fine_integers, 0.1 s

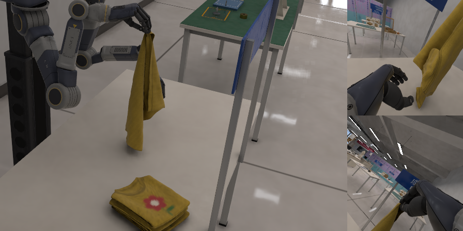R 480 -93 506, 66 35 -67, 59 31 75, 0, tips 13 39 125, 21 49 125, 4 49 126, -12 47 122, -28 49 109. L 443 54 157, -1 -80 -60, -100 7 -6, 44, tips 15 -18 125, 21 -76 126, 4 -77 125, -12 -77 122, -27 -79 109. Base. Camera 1116 -1482 1051, -29 82 -50, 91 39 11
47959,-9317,50587,13052,21735,9701,0,1329,3858,12516,2104,4948,12537,374,4863,12590,-1242,4677,12158,-2782,4892,10922,44271,5385,15666,15938,-17582,8593,4375,1520,-1760,12462,2119,-7614,12558,389,-7655,12527,-1242,-7726,12190,-2741,-7923,10891,0,0,0

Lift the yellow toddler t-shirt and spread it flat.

47898,-9329,50623,13052,21732,9703,0,1913,7325,10777,1894,3007,11619,489,3806,11997,-1237,4637,12199,-2771,4967,10920,44033,4945,15270,15685,-17197,8790,3390,1520,-2760,12262,2119,-7014,12458,389,-7355,12427,-1242,-7426,12190,-2741,-7623,10891,6,3,0
